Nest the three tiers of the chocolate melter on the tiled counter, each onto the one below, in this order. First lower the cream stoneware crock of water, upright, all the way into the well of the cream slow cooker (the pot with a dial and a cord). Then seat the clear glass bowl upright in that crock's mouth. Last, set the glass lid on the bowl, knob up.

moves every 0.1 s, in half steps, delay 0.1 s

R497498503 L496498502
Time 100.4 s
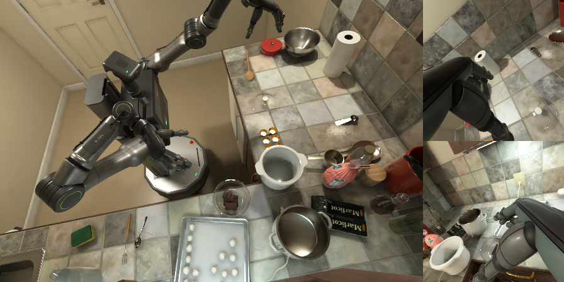C560 R456661332579560509514497401114t518487647i525624648m505625649r485625645l467623622e356647291 L538637455500600500402500483114t518513647i525376648m505376649r485375645l467377622e460644477

R497496503
R496490502e507494497 L496492502e499492498
R496482502e508486494 L494484502e502488499
R496474502e508476494 L495474504e502478499
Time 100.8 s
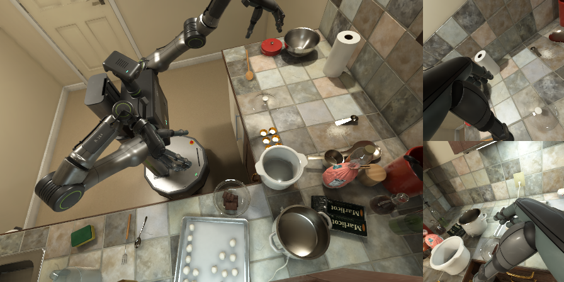C560 R456660332579561509514497401114t518487647i525624648m505625649r485625645l467623622e356646291 L538636455500600500402500483114t518513647i525376648m505376649r485375645l467377622e459643477

R497466503e507468497 L495466504e500468500
R497458503e507460497 L497458503e499458498
R497450503e507452497 L496450502e498450496
R496442502e506446498 L496442502e493438494
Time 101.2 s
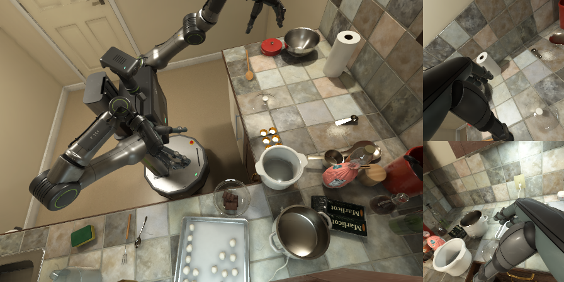C560 R456653332579560509514497401114t518487647i525624648m505625649r485625645l467623622e356639291 L538629455500600500402500483114t518513647i525376648m505376649r485375645l467377622e459637477

R496436502e503442501 L496436502e485426491
R496430502e500440504 L494432502e477418488
R497436503e503444501 L494436502e486428493
R497440503e504444498 L494440502e491438495
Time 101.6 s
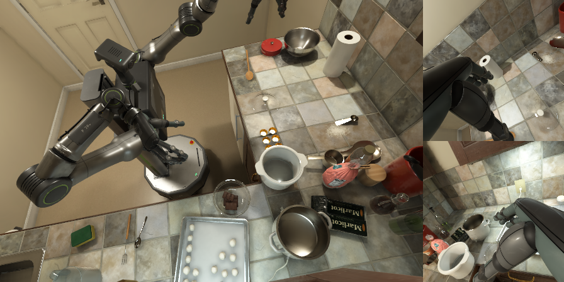C560 R456642332579561509514497401114t518487647i525624648m505625649r485625645l467623622e355629292 L538618455500600500402500483114t518513647i525376648m505376649r485375645l467377622e457623476

R497444503e507446497 L497444503e499446498
R499444503e508448494 L497446503e501448497
R496444502e507448495 L496446502e499446498
R496444502e507448495 L494444502e497444497
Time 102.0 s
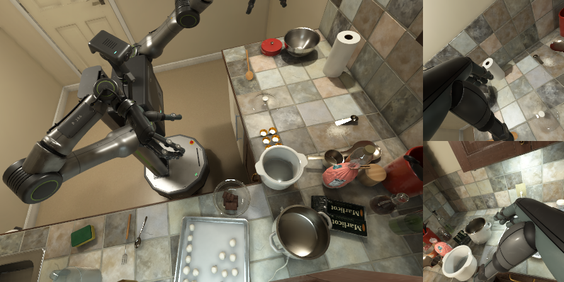C560 R456634332579561509514497401114t518487647i525624648m505625649r485625645l467623622e355622292 L538610455500600500402500483114t518513647i525376648m505376649r485375645l467377622e457616476

R496446502e507448497 L494446502e499448498
R497448503e508448494 L494448502e502452499
R497446503e507448497 L495448504e501448497
R497446503e507448497 L497448503e499448498
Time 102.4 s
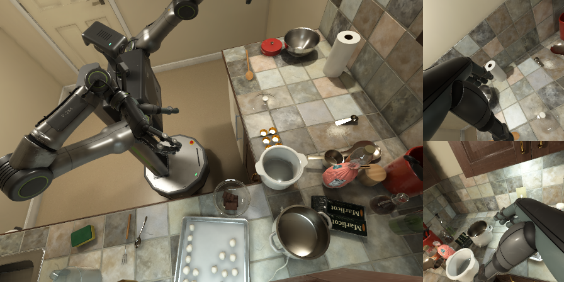C560 R456625332579560509514497401114t518487647i525624648m505625649r485625645l467623622e355613292 L538601455500600500402500483114t518513647i525376648m505376649r485375645l467377622e457607476

R496442502e506448498 L496444502e494442496
R496444502e507448495 L494446502e499446498
R496446502e508448494 L494446502e499448498
R497446503e507448497 L494446502e499446498
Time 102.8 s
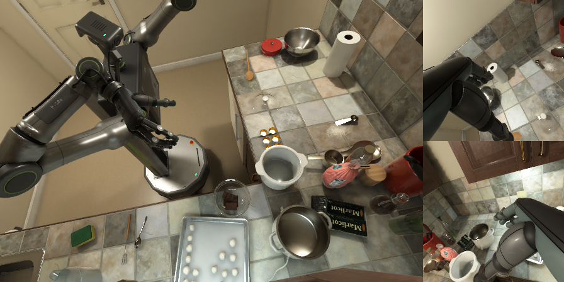C560 R456615332579561509514497401114t518487647i525624648m505625649r485625645l467623622e355602292 L538590455500600500402500483114t518513647i525376648m505376649r485375645l467377622e457596476

R497446503e507448497 L497448503e499448498
R497442503e506446498 L494444502e494442496
R494444502e507448495 L494446502e499448498
R496444502e507446497 L494444502e498444496
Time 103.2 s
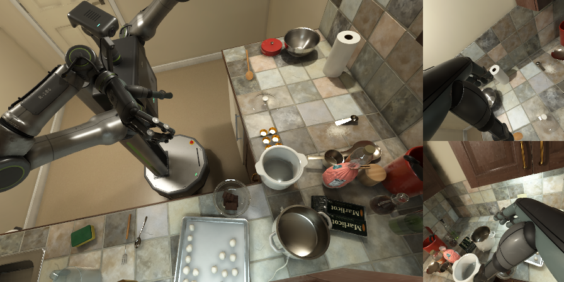C560 R456605332579561509514497401114t518487647i525624648m505625649r485625645l467623622e355592292 L538581455500600500402500483114t518513647i525376648m505376649r485375645l467377622e457586476

R496444502e507446497 L494446502e498444496
R497446503e509448496 L494448502e499448498
R497446503e507448497 L494448502e499448498
R497446503e507448497 L495448504e499448498
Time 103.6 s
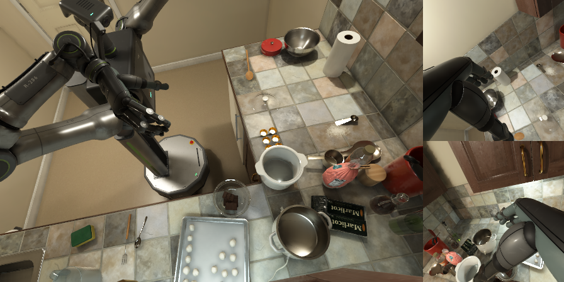C560 R456596332579561509514497401114t518487647i525624648m505625649r485625645l467623622e355583292 L538572455500600500402500483114t518513647i525376648m505376649r485375645l467377622e457578476

R497446503e507448497 L495448504e499446498
R497448503e508450494 L495448504e502450499
R494446502e508448494 L494446502e501448497
R496444502e508446494 L494444502e498444496
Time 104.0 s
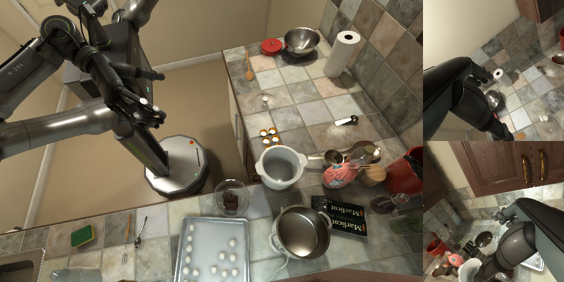C560 R456588332579561509514497401114t518487647i525624648m505625649r485625645l467623622e355576292 L538564455500600500402500483114t518513647i525376648m505376649r485375645l467377622e457571476

R496442502e507446497 L494444502e496442495
R497444503e507448497 L494446502e497444497
R495446504e507448497 L495448504e499448498
R495446504e508448494 L495448504e502452499
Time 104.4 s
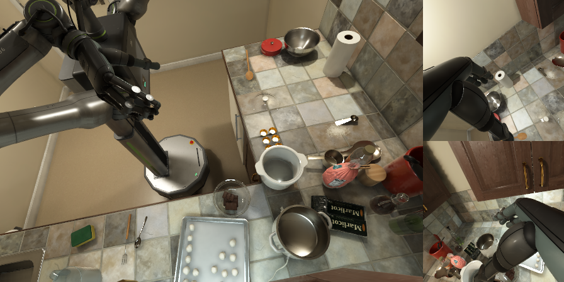C560 R456578332579561509514497401114t518487647i525624648m505625649r485625645l467623622e355565292 L538553455500600500402500483114t518513647i525376648m505376649r485375645l467377622e457559476

R497450503e511450491 L495452504e512460503
R497458503e517452488 L494458502e519472505
R497466503e515462489 L494468502e514478503
R497476503e510474493 L494478502e506480499
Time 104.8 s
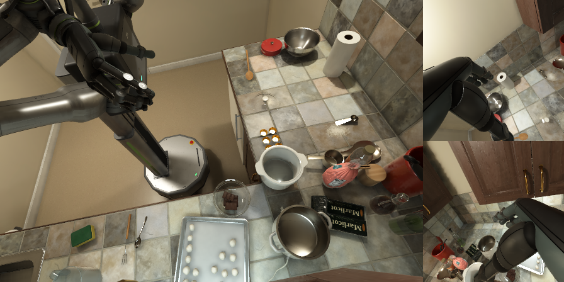C560 R456571332579560509514497401114t518487647i525624648m505625649r485625645l467623622e356558292 L538547455500600500402500483114t518513647i525376648m505376649r485375645l467377622e459554477

R496482502e507486497 L494486502e497484497
R494490502 L493492503
hold
hold
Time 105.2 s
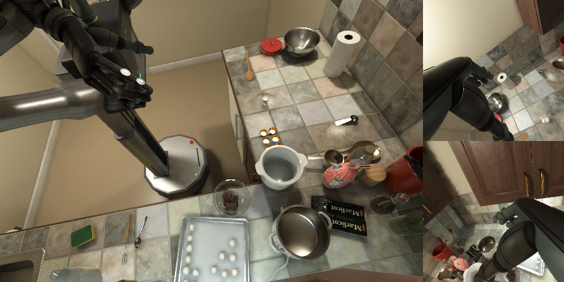C560 R456569332579561509514497401114t518487647i525624648m505625649r485625645l467623622e356555291 L538544455500600500402500483114t518513647i525376648m505376649r485375645l467377622e460552477

hold
hold
R502496504t500503501i500497501m500497500r500497500l500498501
R506494504t500506501i500494501m500493500r500493500l500495503
Rt500509501i500491501m500490500r500491500l500493504
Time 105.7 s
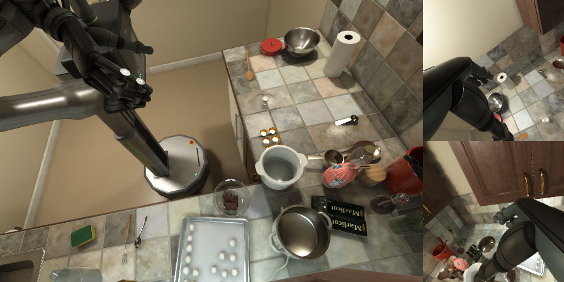C560 R456569332579561509514497401114t518489647i525623649m505623649r485623645l467622623e356554291 L538544455500600500402500483114t518513647i525376648m505376649r485375645l467377622e460552477

Rt500511500i500490500m500489500r500490500l500493503
Rt500511500i500490500m500489500r500489500l501493503
Rt500510500i500490500m500489500r500489500l500493503
Rt500510500i500490500m500489500r500489500l500494502
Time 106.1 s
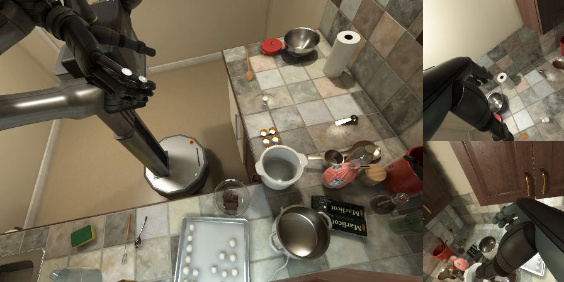C560 R457568332579561509514497401090t518502648i525609650m505609649r485610645l468610628e357554292 L538544455500600500402500483114t518513647i525376648m505376649r485375645l467377622e460552477

Rt500511500i500490500m500489500r500489500l500493501
Rt500511500i500490500m500489500r500489500l500491500
Rt500510500i500490500m500489500r500489500l500490500
R493496505t500509500i500490500m500489500r500489500l500490500
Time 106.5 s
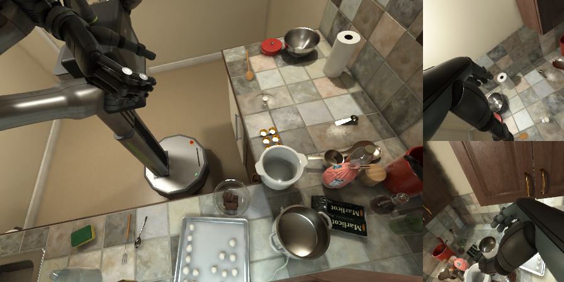C560 R457568332579560509514497401067t518513648i525598650m505597649r485598645l468601630e357554292 L538544455500600500402500483114t518513647i525376648m505376649r485375645l467377622e460552477

Rt500509500i500489500m500495500r500495500l500490500
Rt500508500i500494500m500495500r500495500l500496500
R495496504t500503500i500496500m500497500r500496500l500496500
Rt500499500m500499500
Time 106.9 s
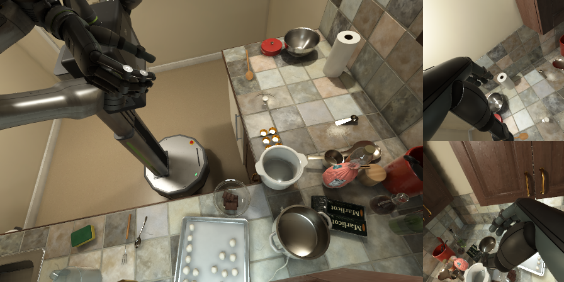C560 R457568332579561509514497401044t518525648i525586650m505587649r485588645l467590630e356553292 L538544455500600500402500483114t518513647i525376648m505376649r485375645l467377622e460552477

Rt500506499i500495499m500498500
Rt500502500i500500499m500499500
Rt500506499i500497499m500498499
R497496503t500499500i500502500m500499500
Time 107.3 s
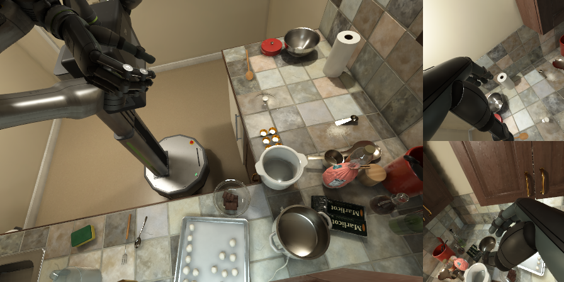C560 R457568332579561509514497401038t518528648i525583649m505585649r485585645l468588630e356553293 L538544455500600500402500483114t518513647i525376648m505376649r485375645l467377622e460552477

R502496504498498501500
R505496502498496501500
R510496502496494502500
R514494503496494500500m500501500
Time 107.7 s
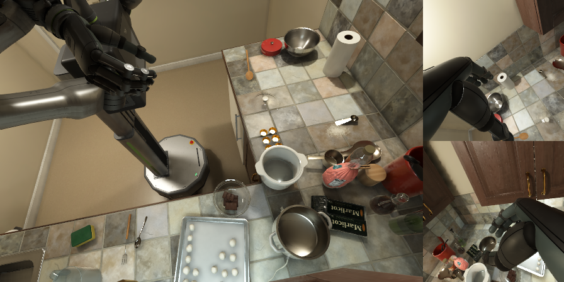C560 R458568333578561510516496401039t518527648i525584649m505584649r485585645l468588630e358554291 L538544455500600500402500483114t518513647i525376648m505376649r485375645l467377622e460552477

R518494501494492501500
R520494502494492501500
R523492503494490502500
R527494501494490502500
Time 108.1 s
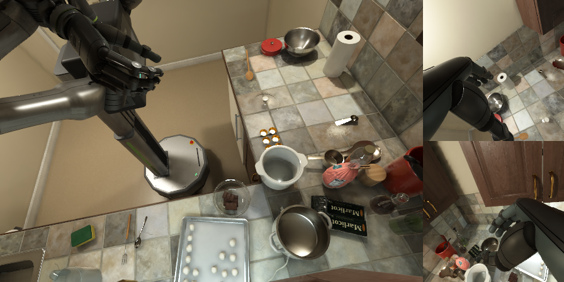C560 R462567332577562512521493402040t518527648i525584649m505585649r485585645l468588630e362554289 L538544455500600500402500483114t518513647i525376648m505376649r485375645l467377622e460552477

R531494502493488503500
R533494501492488501500
R538494501492486501500
R540494502492486501500
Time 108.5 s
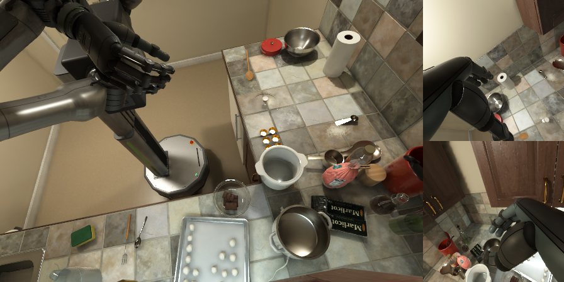C560 R467567332575564514527490404040t518527648i525584649m505585649r485585645l468588630e368555286 L538544455500600500402500483114t518513647i525376648m505376649r485375645l467377622e460552477

R544496501490486502500
R548498499490486502500
R550500500490484502500
R554502499489484500500
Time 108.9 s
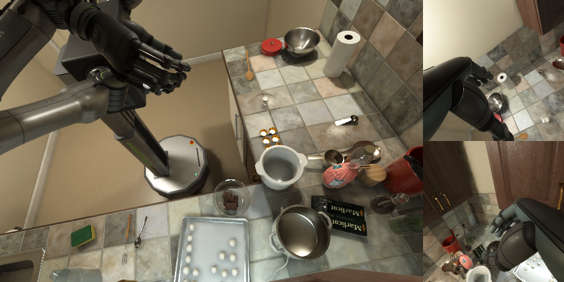C560 R475566332573566518536485408040t518527648i525584649m505585649r485585645l468588630e378558281 L538544455500600500402500483114t518513647i525376648m505376649r485375645l467377622e460552477

R556504500489484500500
R560506498489486500500
R562508497490486502500
R562512497490486502500
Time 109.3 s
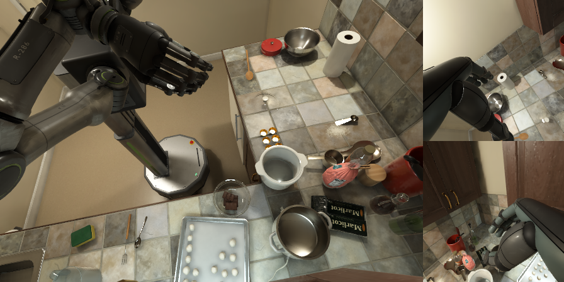C560 R486568331570569520545480413040t518527648i525584649m505585649r485585645l468588630e391563276 L538544455500600500402500483114t518513647i525376648m505376649r485375645l467377622e460552477

R564514496489486500500
R566520496489486500500
R569524494489486500500e601570481
R571530493488486503500e596572485
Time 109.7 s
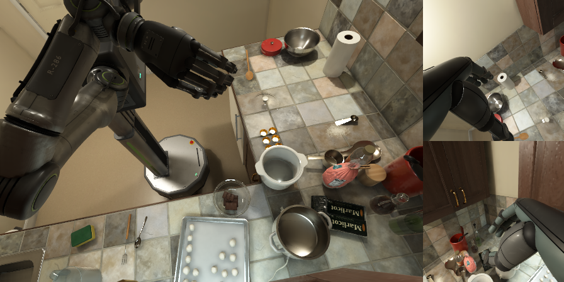C560 R499572330566571522554475420040t518527648i525584649m505585649r485585645l468588630e409574272 L538544455500600500402500483114t518513647i525376648m505376649r485375645l467377622e460552477

R571534493488488503500e589572490
R571538493488488503500e586574493
R569542494490490502500e585580496
R571548493490492502500e583586501
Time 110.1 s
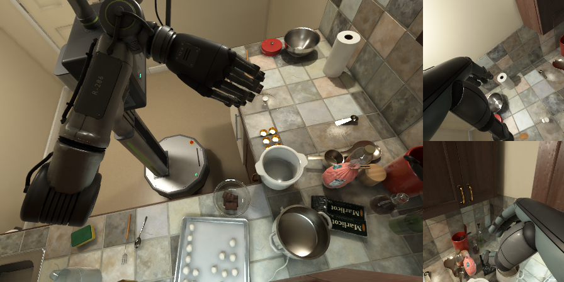C560 R512579328563574523561471426040t518527648i525584649m505585649r485585645l468588630e423586270 L538544455500600500402500483114t518513647i525376648m505376649r485375645l467377622e460552478

R570554491489492505500e580588504
R570560491489492505500e577592508
R569566492489492505500
R565572494489494505500
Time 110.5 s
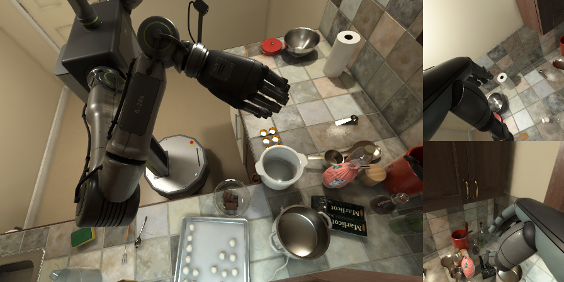C560 R525589326559578521566469431040t518527648i525584649m505585649r485585645l468588630e436600271 L538544455500600500402500483114t518513647i525376648m505376649r485375645l467377622e460552478

R561574495490494507500
R559578496490496507500
R558582499490496507500
R555588500489496509500
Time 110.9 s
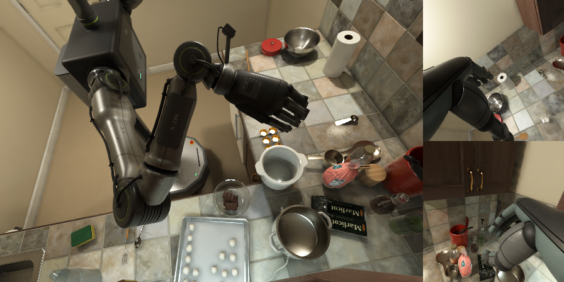C560 R535601325555581519569468435040t518527648i525584649m505585649r485585645l468588630e444612273 L538544455500600500402500483114t518513647i525376648m505376649r485375645l467377622e460552478

R550592500489496509500
R546594502490496511500
R542598501490498511500
R537598506490498511500
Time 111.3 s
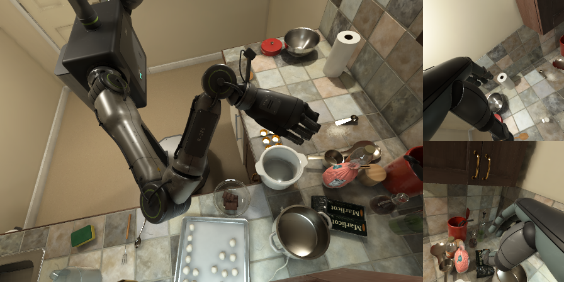C560 R544618324549586515573469439040t518527648i525584649m505585649r485585645l468588630e452629278 L538544455500600500402500483114t518513647i525376648m505376649r485375645l467377622e460552478

R534600507488498512500
R530600509488498514500
R524600511488498514500
R521600513490498513500
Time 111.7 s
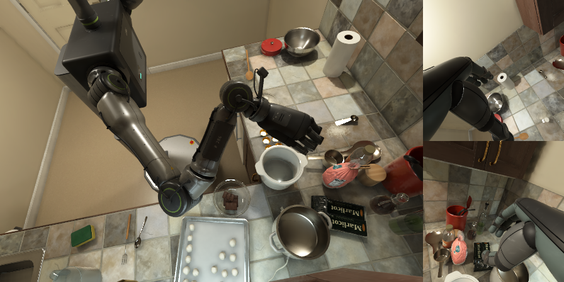C560 R551638325541591509577471443040t518527648i525584649m505585649r485585645l468588630e458649288 L538544455500600500402500483114t518513647i525376648m505376649r485375645l467377622e460552478

R515596515490496513500
R511594515491496515500
R507592517491496515500
R506590519491498515500
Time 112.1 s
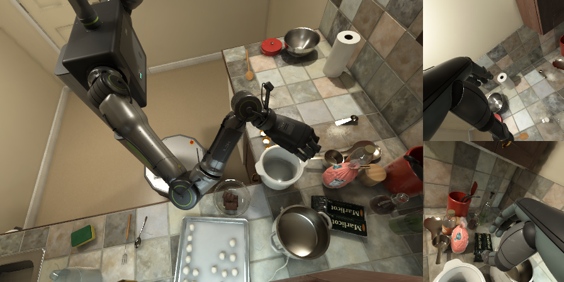C560 R554653327534594506580474446040t518527648i525584649m505585649r485585645l468588630e460660294 L538544455500600500402500483114t518513647i525376648m505376649r485375645l467377622e460552478

R502586521490498513500
R500582520490498513500
R495578519492496512500
R495572519493496514500
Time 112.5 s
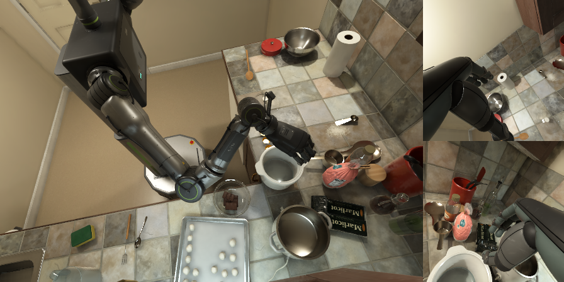C560 R554669329526597501583478448040t518527648i525584649m505585649r485585645l468588630e460672302 L538544455500600500402500483114t518513647i525376648m505376649r485375645l467377622e460552477

R493568520492496512500
R493562518494498511500
R491556519494498511500
R490550517495498509500
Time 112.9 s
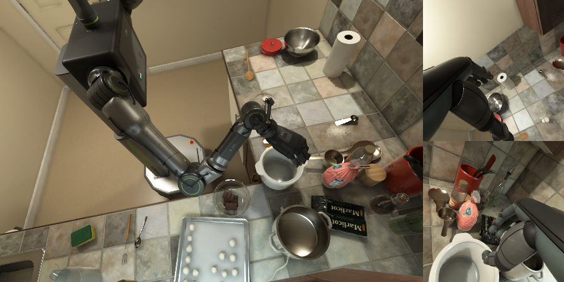C560 R553682333518598498585483451040t518527648i525584649m505585649r485585645l468588630e459682311 L538544455500600500402500483114t518513647i525376648m505376649r485375645l467377622e460552477

R490544517495496509500
R491540515497498508500
R490532513496498506500
R491526510498498505500
